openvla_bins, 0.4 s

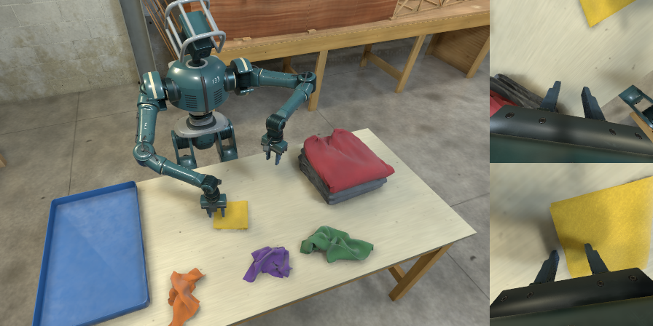R -130 237 1362, 7 71 70, 100 -5 -5, 50. L 127 -16 1346, 0 71 70, -75 -46 47, 40. Base. Camera 1938, 0 -71 -70

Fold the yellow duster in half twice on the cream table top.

128 130 130 128 128 128 115 128 128 128 128 128 128 94 128 128 128
